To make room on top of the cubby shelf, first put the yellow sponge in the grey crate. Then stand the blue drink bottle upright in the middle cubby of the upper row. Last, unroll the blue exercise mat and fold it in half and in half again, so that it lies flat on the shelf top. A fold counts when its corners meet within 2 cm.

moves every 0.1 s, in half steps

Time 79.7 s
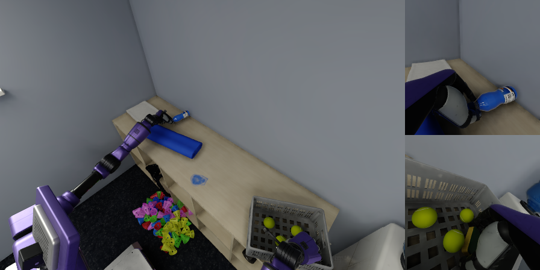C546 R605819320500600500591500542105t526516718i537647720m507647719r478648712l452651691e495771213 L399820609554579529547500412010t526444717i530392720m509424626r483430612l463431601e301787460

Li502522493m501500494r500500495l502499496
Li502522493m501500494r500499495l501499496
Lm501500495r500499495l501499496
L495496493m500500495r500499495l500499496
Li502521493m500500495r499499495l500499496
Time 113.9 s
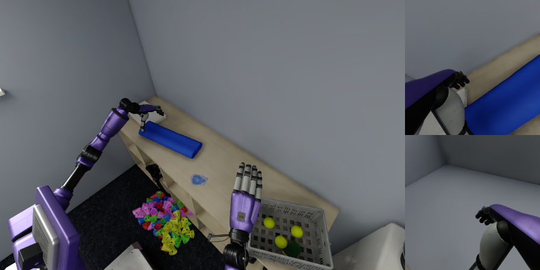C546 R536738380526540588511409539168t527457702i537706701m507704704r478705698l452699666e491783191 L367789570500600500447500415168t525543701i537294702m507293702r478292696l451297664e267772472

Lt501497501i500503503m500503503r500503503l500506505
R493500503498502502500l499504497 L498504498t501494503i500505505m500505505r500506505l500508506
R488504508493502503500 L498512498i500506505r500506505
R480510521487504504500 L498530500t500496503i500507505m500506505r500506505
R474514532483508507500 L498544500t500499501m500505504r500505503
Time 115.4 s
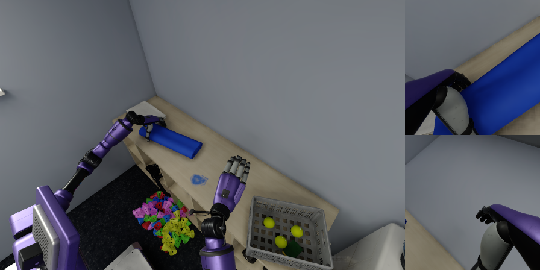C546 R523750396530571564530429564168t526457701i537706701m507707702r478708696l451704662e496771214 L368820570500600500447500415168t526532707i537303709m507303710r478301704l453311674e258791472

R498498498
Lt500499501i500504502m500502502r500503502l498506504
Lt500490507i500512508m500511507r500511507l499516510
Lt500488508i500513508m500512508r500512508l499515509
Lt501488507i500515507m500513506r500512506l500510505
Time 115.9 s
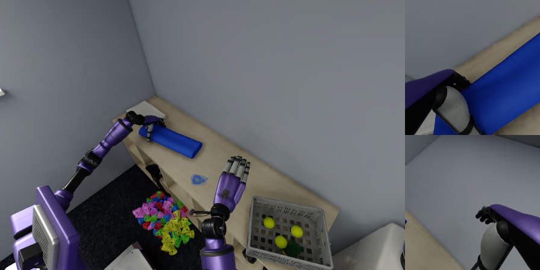C546 R523750396530571564530429564168t526457701i537706701m507707702r478708696l451704662e495771213 L368820570500600500447500415168t526526713i537312716m507312717r478311710l452326684e258791472

Lt501488505i500516504m500512503r500512503l500510504
Lt500487503i500511502m500512501r500512501l500508504
Lt500488502i500510500m500513500r500512500l500504502
Lt500489501i500510500m500512500r500512500l500509504
Lt500488500i500511500m500512500r500513500
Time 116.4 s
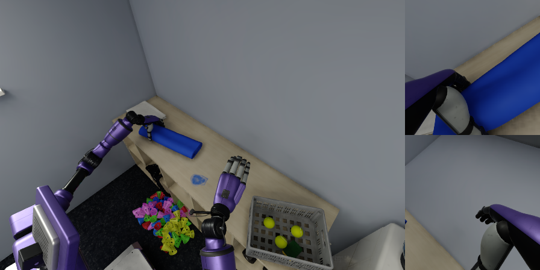C546 R523750396530571564530429564168t526457701i537706701m507707702r478708696l451704662e495771213 L368820570500600500447500415151t526509718i537332719m507331719r478330712l452336688e258791472

Lt500488500i500512500m500512500r500513500l500509503
Lt500488500i500512500m500512500r500513500
Lt499499500i500512500m500511500r500511500
Lt499490501i500504500m500502500r500505500l500499500
Lt500477501i500509501m500504500r500503500l500501500
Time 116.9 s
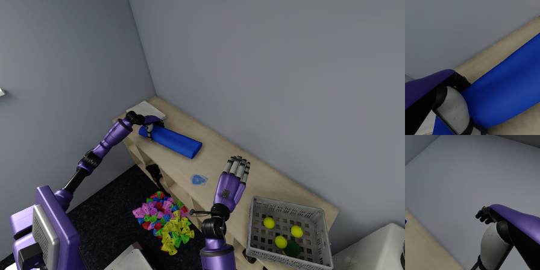C546 R523750396530571564530429564168t526457701i537706701m507707702r478708696l451704662e495771213 L368820570500600500447500415127t527499718i537345719m507346719r478346712l451343691e258791472

Lt501465500i500513500m500506499
L498498500t500469499i500515500m500508499r500504500
Lt500473499i499516500m500509500r500507500l500505500
Li499514500m500510500r500510500l500509500
Lt499487499i500511500r500511500l500510500
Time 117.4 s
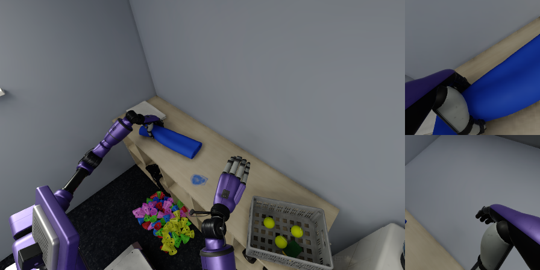C546 R523750396530571564530429564168t526457701i537706701m507707702r478708696l451704662e495771213 L368819570500600500447500415097t528478718i536355720m507355719r478353713l452352691e259790472

Lt499492499i500507499r500510500l500508500
Lt498495499l500505500
Lt498496500i500504500r500501500l500504500
Lt498496500i500503500
R498496500 Lt498496500m500502501
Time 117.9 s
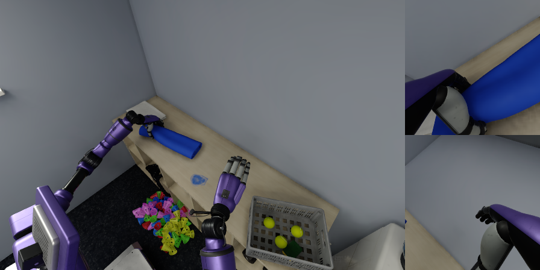C546 R523750396530571564530429564168t526457701i537706701m507707702r478708696l451704662e496771213 L368819570500600500447500415101t528484718i537356719m507357719r478356713l452358691e259790472

R500496500 Lt498496500i500503500
Lt498496500r500501500
Li500503500r500501500
Lt498495500i500503500r500501500
Lr500501500
R495500503t500503502i500498502m500499501r500495504l500496504 L494504497t498495500i500503500r500501500
R490502510498500502500t500504502i500498501m500499500 L496500497r500501500
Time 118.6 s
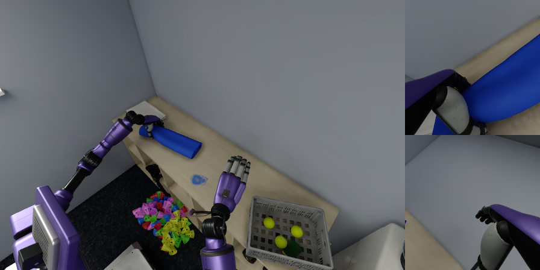C546 R523750396530571564530429564168t526457702i537706702m507707702r478707697l451703663e496771214 L368819570500600500447500415105t528486718i537355719m507356719r478356713l452358691e259790472

R482508521493502505500t500501500i500498501m500498501r500498502e503492543 L499494494r500501500
R473514536490504508500t500501500i500498500m500499500r500499500 L504490487
R461520550486504510500t500508503i500495502m500497501 L513484474m500502500
R450530566484504511500t501501500i500501500m500501500 L527484460500502500500
R444534578482504513500t501506502i500499501m500499501e493482621 L537484448500504500500t500496500
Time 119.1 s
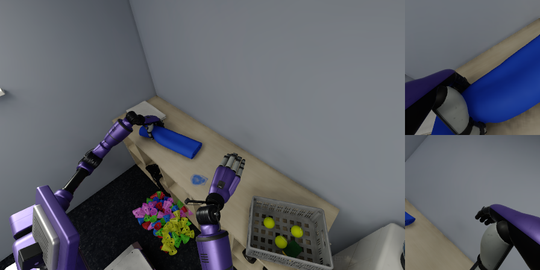C546 R515756407524580556538440570168t526464704i537701704m507704703r479703699l451700666e496767229 L371817566501600501447501415103t526486718i536355719m507357719r478356713l451358691e259791472

R439538583479504515500t500497499i500503500m500501501e486476627 L548488433498506502500
R437536583481504515500t500501501i500501500m501500500e480480628 L553494426496506501500
R437534583481506515500t500506502i500497501m500498500e472482629 L558492423496506501500
R439538583482506513500t500499499i500499500m500499500e464484628 L556494420498508502500
R440538587483506513500t500502501i500498501m500499501e458490627 L558492421498508502500
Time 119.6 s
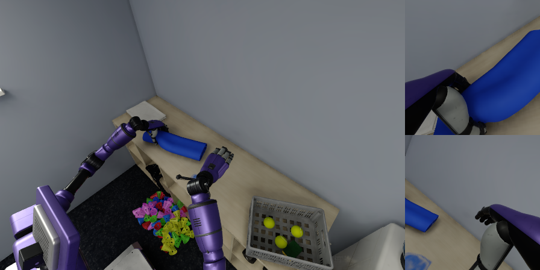C546 R498768429510593536549464580168t526467705i537701704m507704704r479703699l451700666e489757261 L384817547501600502444502417103t526486718i536356719m507357719r478356713l451358691e262794471

R439538583483506513500t500503502i500498502m500499501e450494627 L554494420496508501500e554502491
R441546583484506511500t500506503i500497502e441498628 L556500420
R441538585486506512500t500503501i500498501e435498621 L558494423496508501500
R441536581486506512500t500492496i500502499m500500501e425498619 L557492416
R448540576488506508500t500491496e422502612 L554500420496508501500
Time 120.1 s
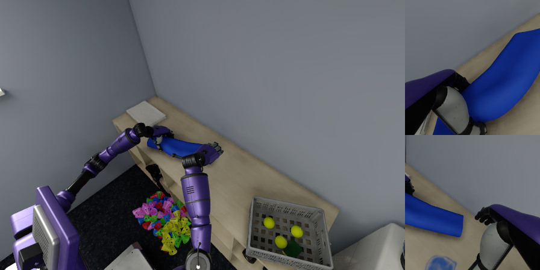C546 R481780451494599515556491583168t526468706i536700706m507703705r479703699l451700666e472751295 L398817527501600502441502419103t527486718i536356719m507357720r478356713l451359691e270797469

R456534566493506507500m500500501e427504595 L553500428496508501500
R464520546497506504500 L543498436496508501500
R476510530500506498500 L535500447498508502500
R489508518503504496500 L525506462
L516506476
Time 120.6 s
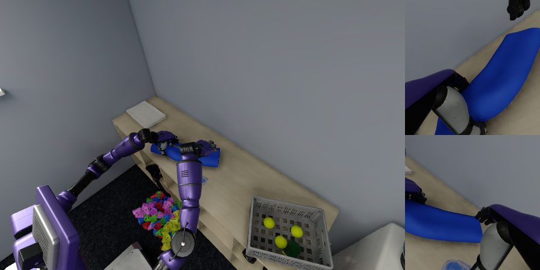C546 R472787463488599505558503581168t526462703i537702705m507703706r479703699l451700666e456749312 L408819514500600502439501421104t528486718i536355719m507357720r478356713l451359691e278798467

L509504485
hold
R498500498 L503502492
hold
hold
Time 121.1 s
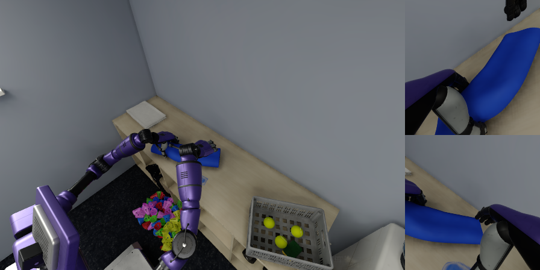C546 R473787463489599508558500581168t526462703i537702705m507703706r479703699l451700666e458750311 L409819513500600501439501421104t528486718i535355719m507357720r478356713l451359691e278798467

L503500492498504500500
hold
hold
hold
R499502506502498498500t500497499i500503498m500502498r500503498l500502498
R499508516503494496500
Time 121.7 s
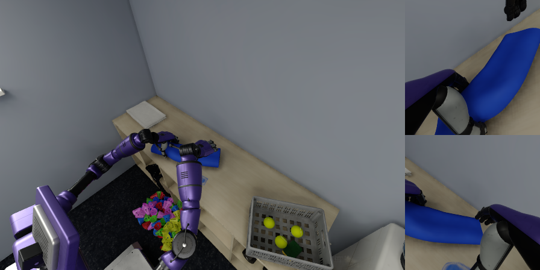C546 R473787463489599508558499582168t527461703i537702704m507703705r479704699l451700666e458750311 L409819513500600501439501421104t528486718i535355719m507357720r478356713l451359691e278798467

R500520533503488492500
R500528549506482489500
R499538565509478485500e444520553
R498542571511478484500e435510558
R501540567513480482500e433514557
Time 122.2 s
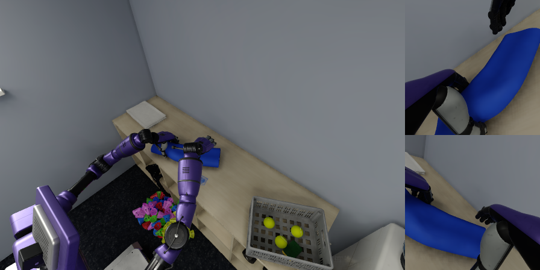C546 R474796478495600508540494591168t527459702i537705703m507705704r478706697l451702664e446751322 L409819513500600501439501421104t528487718i535355719m507357720r478356713l451359691e278798467

R502536559515482482500e434528556
R502542545515488484500
R502552533512494488500 L503502492
R501554516510498492500
R497554504
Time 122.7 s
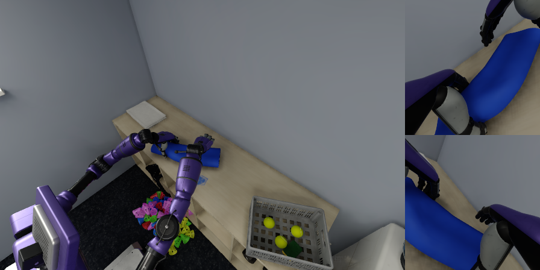C546 R475807490502599513527486595168t526459702i537705703m507705704r479706697l451702664e435757330 L409819513500600501439501421105t528487718i535355719m507356720r478356713l451359691e278798467

R498554498
R497548493
R493532491
R496516489t500503501i500498502m500498502r500497502l500499501
R494506487t500510507i500489509m500490509r500489509l500491508
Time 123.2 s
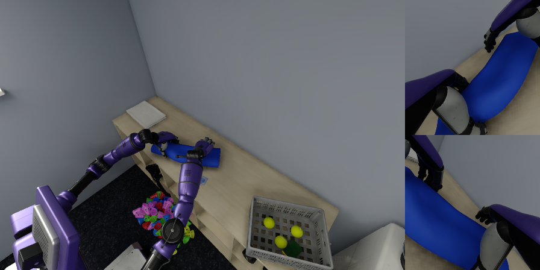C546 R476820492505599516527483595168t526459702i537704703m507704704r479706698l451702664e440764328 L409819513500600501439501421105t528487718i535355719m507356720r478356713l451359691e278798467

R490500486500500500500t500512508i500488509m500488509r500488509l500490509
R493496483498502502500t500508505i500486509m500487508r500488509l500488509
R494494479496504501500t500502501i500487508m500487508r500488508l500487509
R490494476493506503500i500488506m500488506r499488506l500489507
R488496474493506503500t500505504i500486505m500487504r499486504l501490506
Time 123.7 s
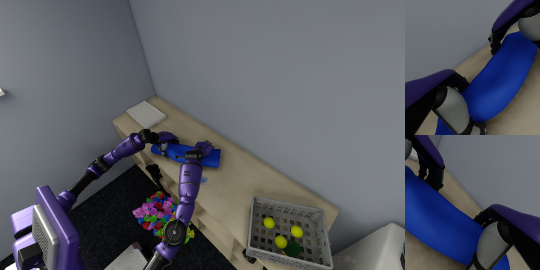C546 R474820489504599514530486594168t526470710i536685717m507687718r479688711l451683679e443764326 L409819513500600501439501421105t528487718i535355719m507356720r478356713l451359691e278798467

R489498472491506503500t500511506i500486502m500487501r500486501l501491505
R491500472489506504500t500513506i501500500m500489500r500489501
R489500472489506506500t500514504i501505498m500487500r500487500
R486500473489506506500t500511503m500496501r500487501l500497502e454492533
R489500472487506504500t500508501i500502500m500499501r500499501l500493503
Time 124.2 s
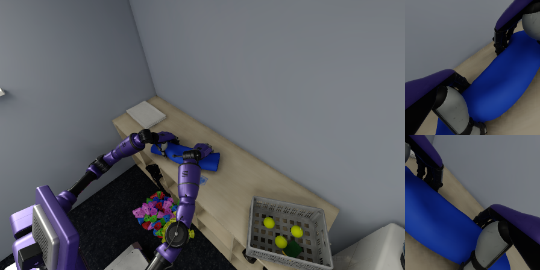C546 R473820483503600509537491592163t526488717i537680719m506675718r478672712l452674684e446761323 L409819512500600501438501421105t527487718i536355719m507356720r478356713l451359691e278798467

R486498473487506504500t500512500l500491504
R482502475487504506500t500511500i500503499l500489505
R486502477489504506500t500511500m501498501r500499500
R485502481489502506500t500512500l500496502
R484504485491502505500t500512500m501498501l500494501
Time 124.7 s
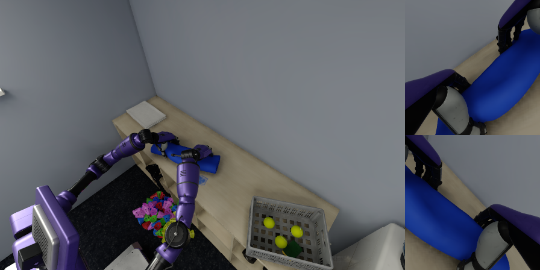C546 R472819478502600503542496591152t526505718i537685717m507682719r479678712l452660690e447759322 L409819512500600501438501422105t526487718i536355719m507356720r478356713l451359691e278798467

Rt500506501i500494502m500495501l499515493
R489506492t501514500i500487504m501489501r500495501l499516493
Rt501525499i500481505m500485501r500494502
Rt501524499i500484505
Rt501522498i500482503m500483501r500495501l499500500
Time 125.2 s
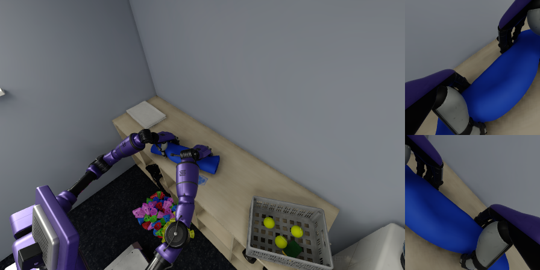C546 R471818478502600502542497591121t526527718i536674721m507675719r478675713l452670686e447759322 L409819512500600501438501422105t526487718i536355719m507356720r478356713l451359691e278798467

Rt501519497i500481501m500482500l500496502
Rt501518497i500481500m500482500l500495502
Rt501516498i500483500m500484500r500497500l500496502
Rt501513498m500485500l500495502
Rt501509499i501489500l500495502
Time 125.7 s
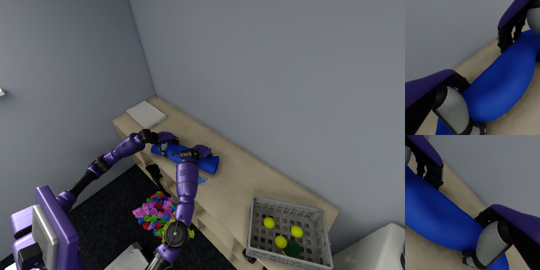C546 R470818478501600502542497591101t527536717i536662720m507663719r478671713l452662689e446759322 L409819512500600500438500422105t526487718i536355719m507356720r478356713l451359691e278798467

Rt500505500i501492500m500489500r500499500l500496501
Rt500500501i501495500m500491500
R496500489t500498500i501496500m500492500 L501492492
R496488485495502503500t500499500i501497500m500493500 L502480488
R496466477495504503500t500500499 L505458483500500500500
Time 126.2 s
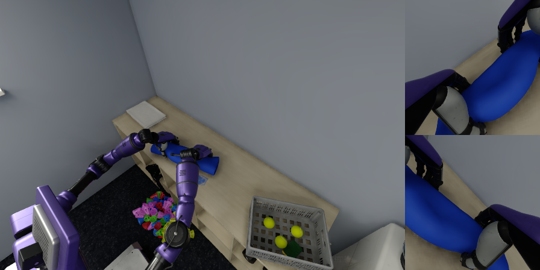C546 R471817477501600502542498591108t527528718i536662719m507662719r478670713l452658690e447758322 L409818512500600500438500422104t526487717i536355719m507357720r478356713l451359691e278798467

R497442469495504503500t500504500 L506436479500498500500
R497418459498506502500t500506500i501496501 L505414468
R496404451498508502500t500506500e497458495 L505398460500498500500
R492400440498508502500t500504499i500498500m500496500e507456485 L505400450
R490408431496508501500i500499500e512462476 L504412444
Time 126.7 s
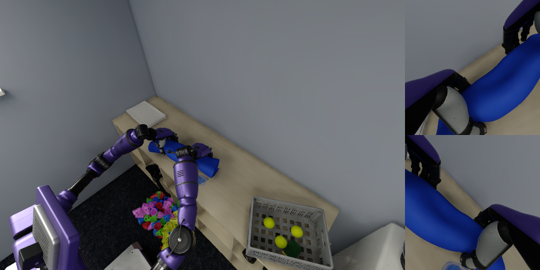C546 R470799466501600502549498587105t527528718i537660720m507658719r478670713l452658690e456747312 L410798503501600500439500421103t526486718i537356719m507357720r478356713l451359691e285788466

R488426419495510503500t500503500e524472468 L503430434500504502500e534480490
R485440408493512505500t500502500e527478460 L505442424500508502500e532478489
R484446402493512505500i500499500m500497500e528480458 L504444419500508502500e530474489
R481442399493512505500e523476461 L502442417498508502500e530472489
R481444397491512505500t500505499e516478464 L500444417498508502500e519454495
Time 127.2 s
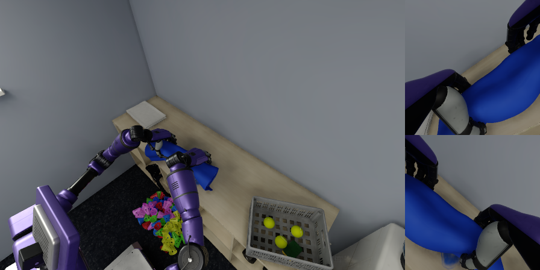C546 R467784441502600505560495579107t527525718i536660720m507658719r478670713l452658690e471738291 L411784484501600501435501424103t526486718i537356719m507357720r478356713l451359691e290782465

R483450400489512506500t500506499i500498500e514478468 L504450419498508502500e502430502
R484462402489512506500e511484471 L503456421498508502500e493424503
R485470408489510504500t500505500e511490471 L503466421496508501500e498446500
R490496417489508504500t500504500i500499500e515504474 L504492428496506499500e498468500
R496524428489506504500t500503500e519520475 L507524436496504499500e500494500
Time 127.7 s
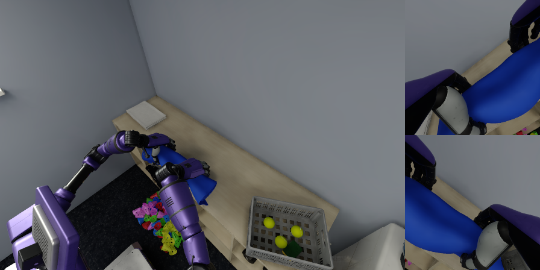C546 R463777417502600505569495572106t526526717i536660720m507658719r478670713l452658690e479733274 L412777465500600502431501428103t526486718i537356719m507357720r478356713l451359691e287765467

R504556440t500503500e522536477 L510554443e506526499
R509574449i501500500e524548478 L511576447e515550496
R516580464e521552485 L519582461e517556495
R525580482t500505499i500499500e515552494 L526578478e519552493
R537568506t501506499i500498500e508550512 L538566503e524542490
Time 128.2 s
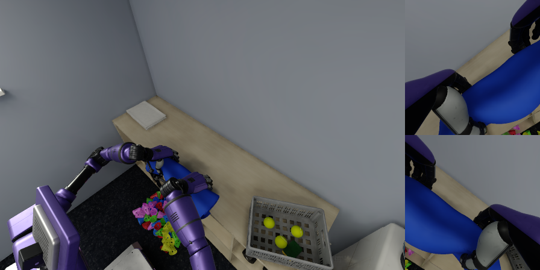C546 R467798403501600502571498571108t526525718i537660719m507658719r478670713l452658690e486744263 L417798453501600501430501429103t526486718i537356719m507357720r478356713l451359691e287774467

R548556527e501546527 L549558525e531536487
R561542549e493538541 L561542547e535526484
R568530563t500504500e487532555 L568530563e542518481
R573516573i500499500e481528562 L575514574e544508479
R574506576t500503500e477526565 L574506576e551504476
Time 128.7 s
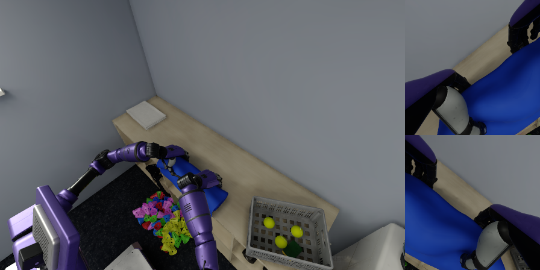C546 R484811416498600496570504571108t526525718i537660719m507658719r478670713l452658690e484751273 L434811466497600497429496430103t526486718i537356719m507357720r478356713l452359691e298777462

R576500578t500505500e472524568 L576498578e553498473
R576496576t500506500e467524571 L576496576e558496467
R575498574e463524573 L575494574e561496464
R569500569t500506499e461524572 L569498569e559498462
R560506561e460528568 L560504561e555504461
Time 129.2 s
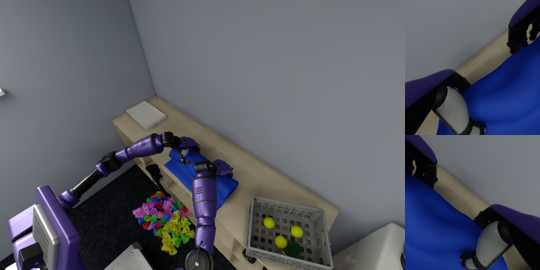C546 R505813437496600495569507572107t526526718i536660719m507658719r478670713l452658690e473753293 L455813487496600495429493430103t526486718i537356719m507357720r478356713l452359691e315771452

R550510551e461528560 L550508551e547504465
R536512537 L536506537
R524510524t500504500 L524506524
R513508517 L514504515
R507506509 L507502507
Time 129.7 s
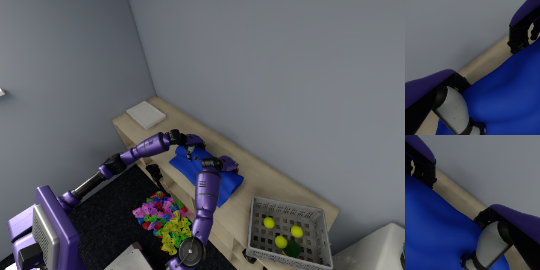C546 R515816447498600498570503571109t526523718i536660719m507658719r478670713l452658690e466756303 L464817497498600497429497429104t526487718i537356719m507357720r478356713l452359691e324770446

Rt500508500m500497500 L504498503
Rt501511500i500497501
R498502500t501513499i500496501m500496500r500499500
L498496498
hold
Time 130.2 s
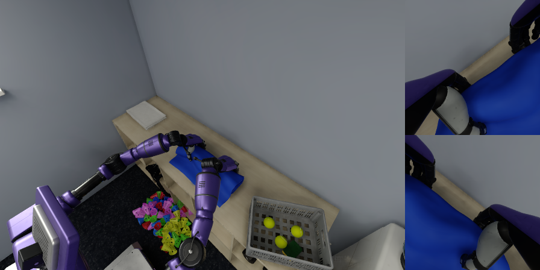C546 R515816448500600499571501571107t525525718i536659720m507656719r478670713l452658690e467756303 L465817498500600500430500429104t526487718i537356719m507357720r478356713l452359691e323771447

Rt502509500i500498500
Rt501507500i500499500m500498500
Rt501506500i501500500
Rt501506500
Rt501506500m501499500
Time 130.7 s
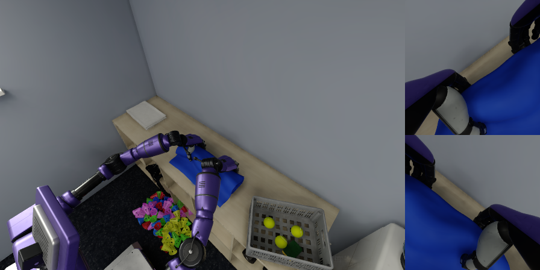C546 R515816448500600499571501571107t525525718i537659720m506656719r478669713l452658690e467756302 L465818498500600499430500429104t526487718i537356719m507357720r478356713l452359691e323771447

R496506499t501504500i500501500m501500500l500501500 L498498498t501496501i500500501m500499500r500498500l500498500
Rt501490502i500507500m500507500r500503500l499507498 Lt501507502i500489502m500488501r500488501l500487499
Rt502476502i500512500m500516500r500507500l499515494 Lt501515502i500477502m500473501r500478500l500477496
Rt502470500i500514500m500518500r500509500l499516493 Lt501520500i500475500m500472500r500471500l501474494
Rt501473497i500511499m500514499l500511495 Lt501520497i500482498m500478498r500475499l500478492
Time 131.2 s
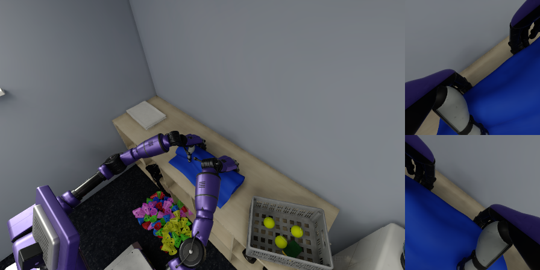C546 R515817448500600499571501571138t526505720i537670720m507669720r478674713l451669686e467757302 L465818498500600500430500429137t526500719i537337722m507337721r478338713l451340688e323771447

R496496497t500481496i500507499l500506497 Lt501515497i500488498r500487499
Rt500493499i500502500m500501500 Lt500508498i500494499m500496499r500498499
Rt500501500 Lt500500501
R496494497t500504501i500498500 L498494498t500496501i500501500r500501500
R496484497t500504501i500495501m500496500r500495500l500497502 L498484498
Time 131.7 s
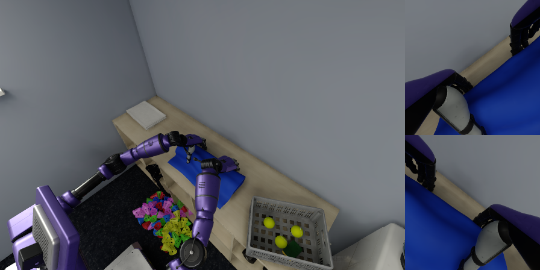C546 R515817448500600500570500571167t526485717i537678720m507678719r478679713l451677682e467757302 L465818498500600500430500429167t526516717i537322720m507322719r478322712l452328684e323771447

R496466497t500509503i500493501m500494500r500492500l500495503 L497466495
R496444497t500511503i500492501m500494500l500495502 L497446495
R495430491t500506501i500496500r500496500l500497502 L492432497
R493426481t500494498i500507499m500505500r500507500l500506497e478474521 L481426495
R490436466t500496498i500499499m500494500r500494500l500494503e496478499 L463432492t500492500i500507500m500507500r500507500l499507503
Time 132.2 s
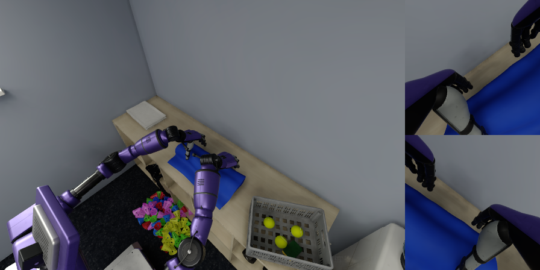C546 R515803446500600500570500571153t527494719i537672720m507673719r478672713l451671685e466750301 L464803497500600500430500429166t527514717i537322719m507322719r478321713l452328684e323764446

R485448449t500503498i500491499m500488500r500489500l500493503e517486472 L443450490t500487500i500512500m500513500r500513500l499512505
R482470430t500500499i500491499m500488500r500489500l500493503 L422470491t500488500i500511500m500513500r500513500l499512505
R481488411t500505500i500490500m500488500r500489500l500494503 L407490488t500488500i500510500m500513501r500513500l499512502e436522544
R476502403t500511500i500488500m500488500r500489500l500486503 L395504486t499487500i500511500m500512500r500513500l499511500e427526544
R475506400i500488500m500488500r500489500l500480503 L393508488t500488500i500511500m500512500r500513500l500510499
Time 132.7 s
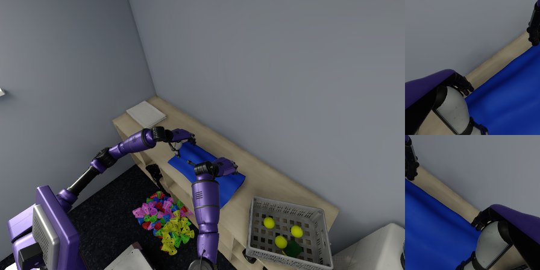C546 R510797427504600503571495570132t527498718i537657720m507655719r479656713l452658690e481746278 L442797494504600504430505428127t527494718i537341720m507342720r478342712l452352692e300768461

R478506407t500511500i500489500m500488500r500489500l500491501 L398506489t500489500i500510500m500512500r500513500l500510499
R483506420t500511500i500488500m500488500r500488500l500491500e517510460 L415506489t500489500i500511500m500512500r500512500l500512500
R487508437t500511500i500488500m500488500r500488500l500489500e509510483 L434506493t500490500i500511500m500512500r500512500l500513500
R491504458t500511500i500488500m500488500r500488500e502510502 L454506496t500490500i500511500m500512500r500512500l500506500e496502501
R494504477t500511500i500488500m500488500r500488500l500490500 L472506497t500490500i500511500m500512500r500512500l500504500
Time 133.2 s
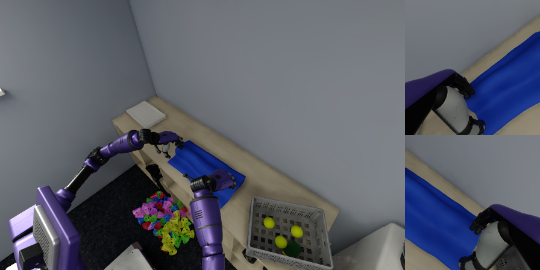C546 R505799407502600503571497571094t527516718i537638720m507635719r479637713l452636691e489749259 L421799491503600502430504428091t526477718i537358720m507361719r478362712l452369691e282774469

R498496489t500511500i500488500m500490500r500489500l500496500 Lt500490500i500512500m500512500r500512500
Rt500511500i500494500m500495500r500495500l500496500 Lt500490500i500512500m500505500r500505500
Rt500511500i500495500m500497500r500497500l500498500 L500502500t500491500i500506500m500505500r500504500
Rt500512500 Lt500497500i500505500m500503500
Rt500504499i500495499m500498499 Lt500497500
